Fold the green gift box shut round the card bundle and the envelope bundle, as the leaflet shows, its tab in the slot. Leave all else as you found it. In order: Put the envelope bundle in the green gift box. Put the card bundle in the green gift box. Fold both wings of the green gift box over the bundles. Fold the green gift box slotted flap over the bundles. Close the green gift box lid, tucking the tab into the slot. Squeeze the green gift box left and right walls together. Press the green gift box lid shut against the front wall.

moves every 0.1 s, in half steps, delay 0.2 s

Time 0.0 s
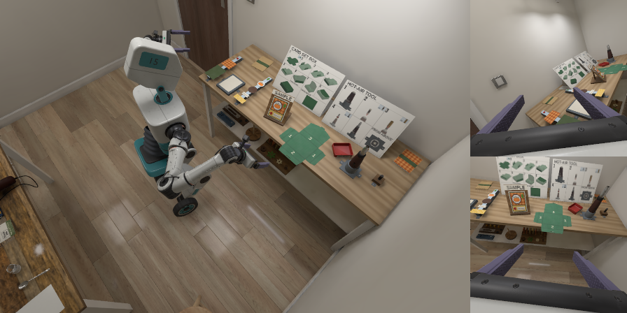C559 R526778420552573544564501423128e426760367 L420768635599507508506524403128e337830598

hold
R500496500 L500496500
R500484500e500484500 L500484500e500484500
R500470500e500468500 L500470500e499468498
R500458500e500458500 L500458500e500458500
R500448500e502456501 L500450500e500452506
R500450500e504458501 L500450500e500452506
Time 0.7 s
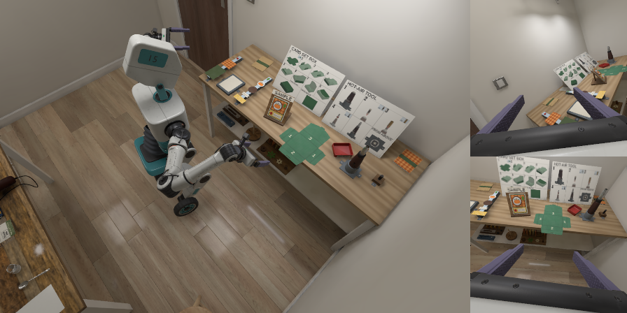C559 R526774420552573544564501423128e427756367 L420764635599507508506524403128e337826598

R500458500e500460500 L500458500e500458500
R500460500e498458501 L500460500e499460498
R500460500e500458500 L500458500e500460500
R500460500e500460500 L500460500e500460500
R500462500e500460500 L500462500e500462500
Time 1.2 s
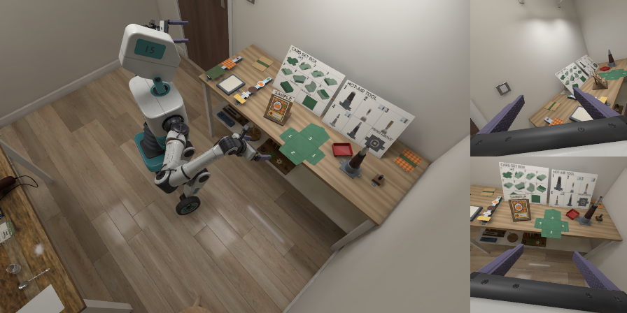C559 R526760420552573544564501423128e427744367 L420750635599507508506524403128e336813599

R500464500e500462500 L500464500e501464498
R500470500e498464499 L500470500e502468493
R500482500e496472499 L500482500e502478491
hold
hold
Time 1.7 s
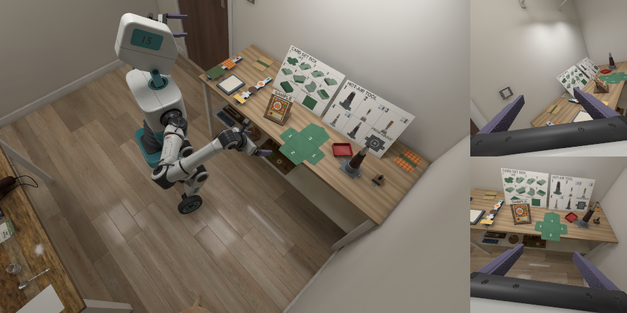C559 R526751420552573544564501423128e427734367 L420741635599507508506524403128e337803598

hold
hold
hold
B500500498
B501500493
B501500485
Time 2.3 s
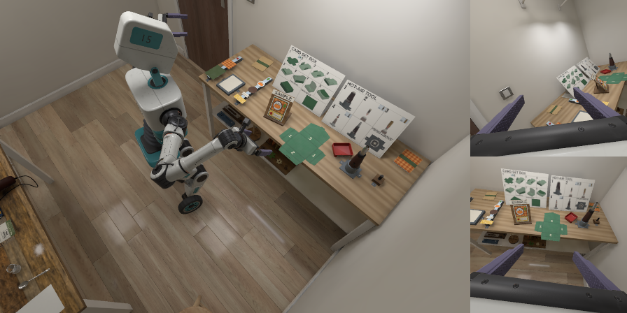C559 R526750420552573544564501423128e426732367 L420741635599507508506524403128e337802598

B502500476
R499500498 L501498498 B502500467
B503500459
R499500498 L502500499 B504500452
B505500445
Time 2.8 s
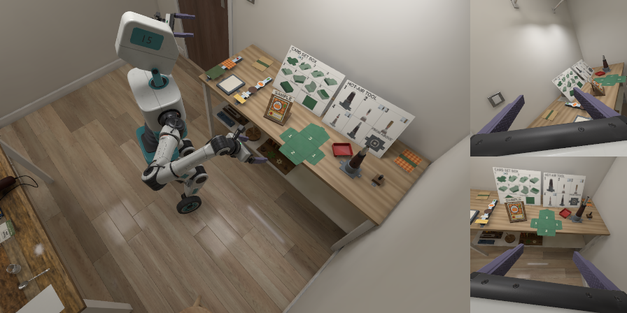C559 R520750408556573539557501418128e418732365 L434741632600507499497524403128e345802601

B505500439
R499498498 B505499434
B505499430
L501498498 B505500426
B506500423
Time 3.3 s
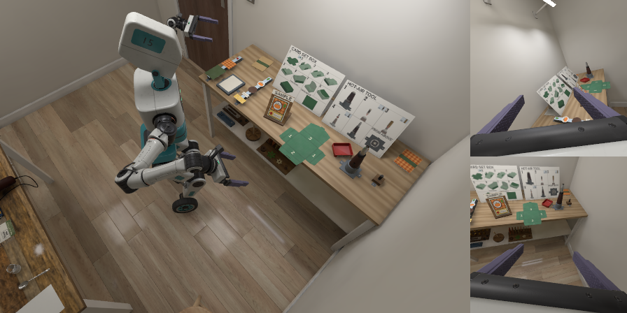C559 R500750380563573526537501407128e393732362 L468741618597507476475524406128e373802608

R498500501 B506499421
L500500500 B506499420
B506500420
B506500421
B506500423
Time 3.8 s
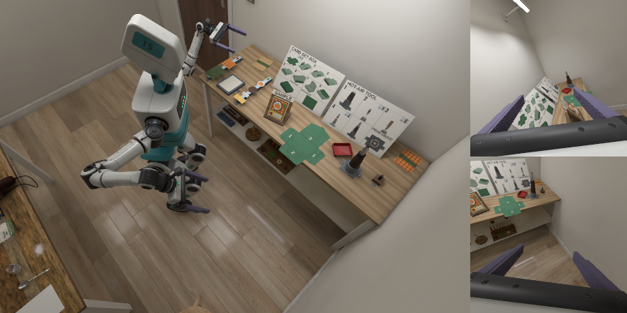C559 R465750351568573506507501400128e357732366 L506740587585507448448524418128e413802607

B506500426
B506499430
B505499434
B504500440
R500500500 B504500446
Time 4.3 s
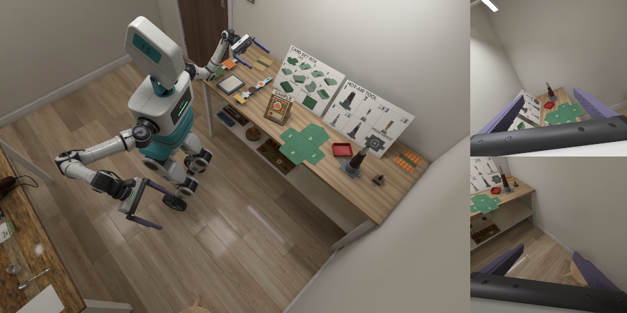C559 R426750335567573486479501402128e326732380 L533741550567507426427524436128e449802595

R502500501 B504500453
L501500502 B503500460
B502500468
B502500476
R502500499 B502500484
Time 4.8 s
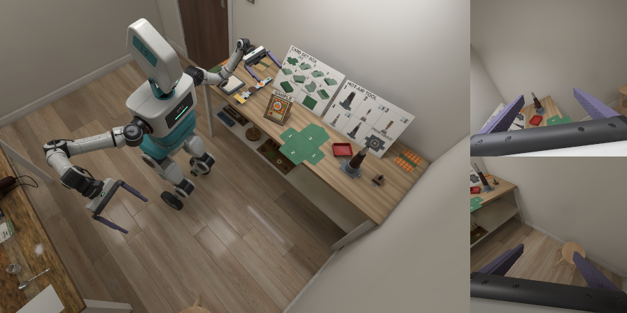C559 R399750331563573474461501408128e308732395 L544740522552507415416524451128e471802581

R504500499 L501500502
hold
L499500502
hold
hold
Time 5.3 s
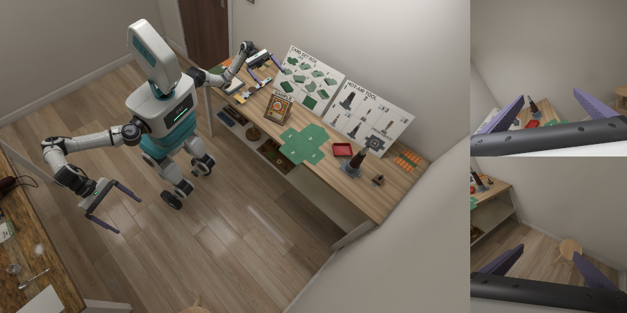C559 R394750331562573471457501410128e304732399 L545740517549507413414524454128e476802577

R525504516 L500508523499490504500
R551506533500498500500 L500514550498480509500
R569508545499496498500 L499520569497474511500
R579510552499496498500 L499524577497470513500
R586512555500496500500 L498526582498468515500
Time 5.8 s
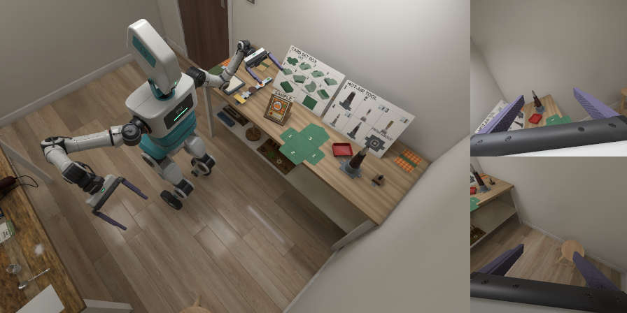C559 R401751335562573472458501409128e305731398 L545742524557508418419520446128e473803577

R589512556499494498500 L499526584498468515500
R587510557 L499526584498468515500
R585510557499496498500 L497526584496468516500
R587510557499494498500 L497526584496468516500
R586510553499494498500e559500431 L498528582498468515500
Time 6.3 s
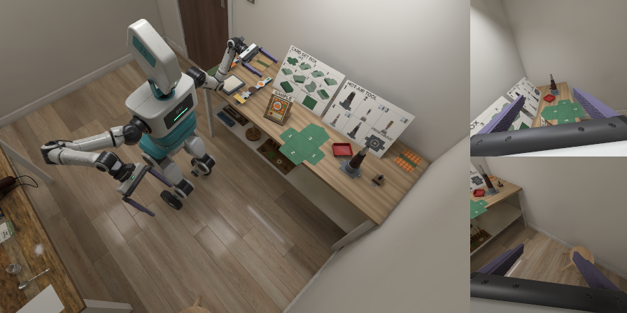C559 R425754351563573473461500408128e311727390 L544749547577516439437508423128e464807578

R576510547e560496439 L497524576499472513500
R568508541501496498500e551468469 L496520568499476511500
R568506543e550434494 L496522568497474511500
R576508549499496496500e562408512 L495526576497470513500
R584512553499494496500e578402519 L494526583498468515500
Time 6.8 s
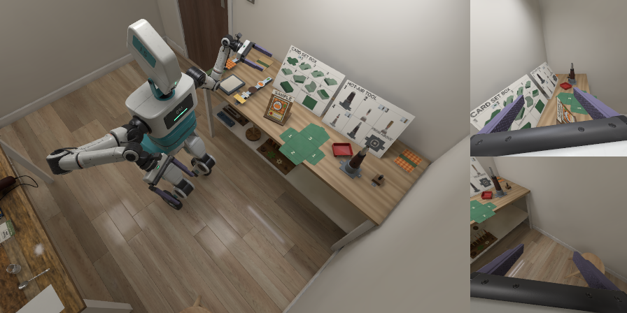C559 R446757365565572476465500406128e327721376 L543756568589525461460499408128e457808579

R586516555499494498500e592412518 L493526585496468516500
R586522553499494498500e601432511 L493528585496468516500
R584530553e605462495 L491528586498468515500
R581536552499496498500e607490480 L491530586498468515500
R580540548499496498500e608508471 L493534585498466515500
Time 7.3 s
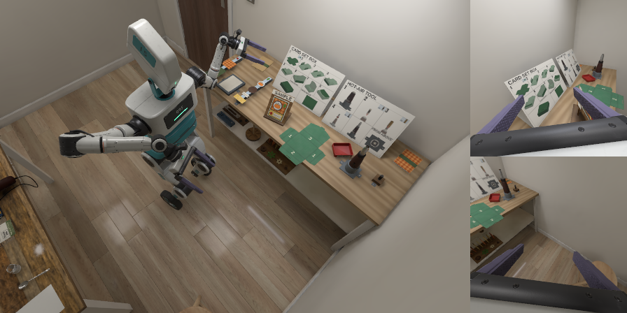C559 R469762380566572478468500405128e350696380 L541764592592537488490492401128e452807582

R575540543499496498500e602520471 L495538587497466513500
R560532537499496496500e582528475 L496546588497468513500
R543520525e557526480 L498554588498468515500
R520508511e526516489 L500558587498466515500
R506502500 L501564585497468513500
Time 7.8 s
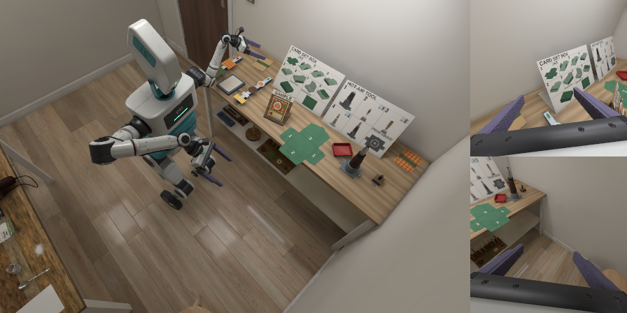C559 R488773393567571480471500404128e378698374 L539775616586550515522490403128e449806584

L504570582497470513500
L508574579497470513500
L511578576499472513500
L512580571499474511500
L513580569499474511500
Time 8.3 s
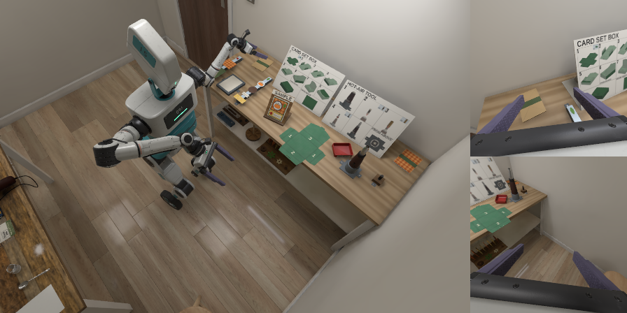C559 R489773393568570480471500404128e382700372 L540794639570561536551493414128e447805585

L515578568499474511500e510484512
L515578567499476511500e498468530
L512574563498478509500e494458539
L508562552498480507500e498456536
L507542533499486504500e503464526
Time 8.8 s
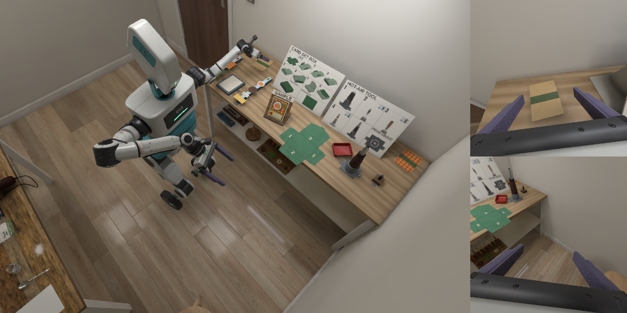C559 R489773393568570480471500404128e382700372 L544816659553569550570498429128e449801588

L504518515e501482512
hold
L501498498500500500500
hold
L502500499
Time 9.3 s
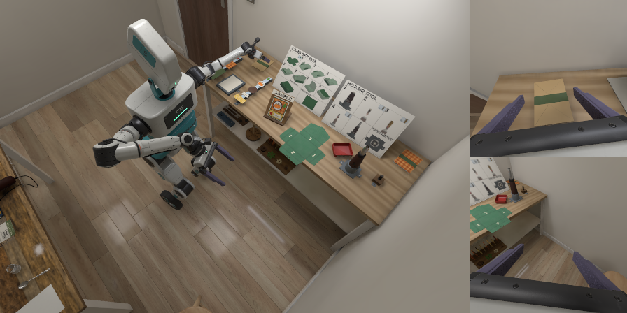C559 R489773393568570480471500404128e382700372 L545824665546570554576500435128e449794594

L505508503
L511524509e502488508
L516540514e505484511
L517550516
L514552513
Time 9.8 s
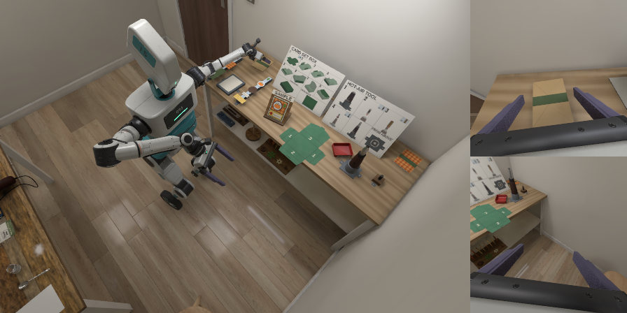C559 R489773393568570480471500404128e382700372 L546827666546571554576500435128e450793594

L510542507
L503528503
L500512500
hold
hold
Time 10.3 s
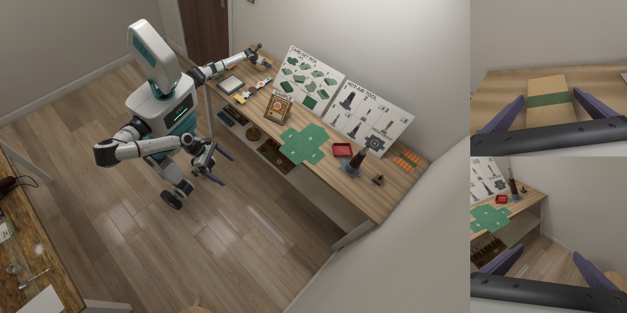C559 R490773393568570480471500404128e382700372 L549838669546571554576500435128e453793594

L500500500498500501494
hold
hold
hold
L498500501502500499494
hold
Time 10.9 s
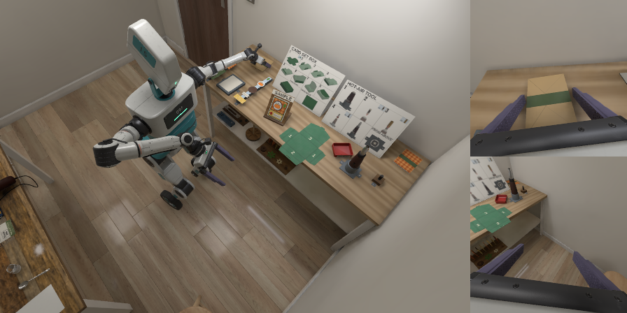C559 R489773393568570480471500404128e382700372 L549838669546571553576500435122e454793594

L500502500500500500494
hold
L502500499498500501494
hold
L500500500500500500494
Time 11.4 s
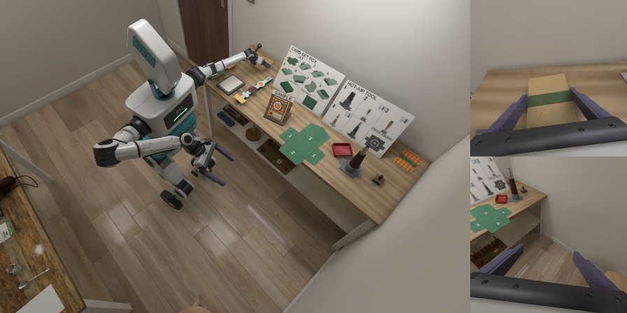C559 R489773393568570480471500404128e382700372 L549838669546571554576500435111e453793594

L498478499
L495450495
L494436493
L494440493
L497462497
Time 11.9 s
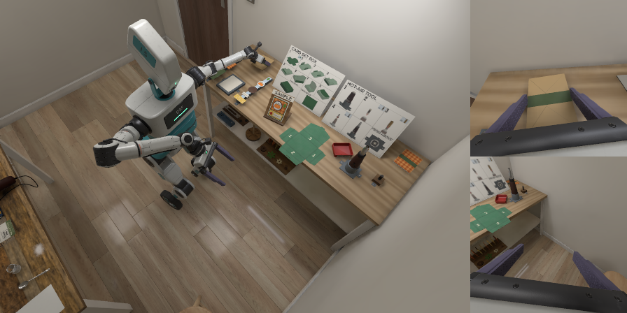C559 R490773393568570480471500404128e382700372 L548833668546571554576500435110e452792595

L499486498
hold
hold
L496478485500504500500
L490454465499508498500
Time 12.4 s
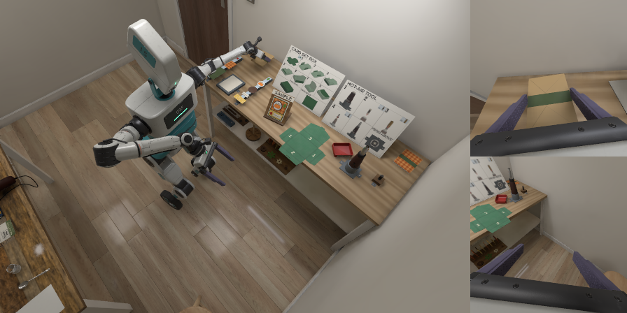C559 R490773393568570480471500404128e382700372 L548824667546571554576500435110e451790596

L484436451500512500500
L480426443500516500500
L481422439500516500500
L482422437500516500500
L487426433500518500500
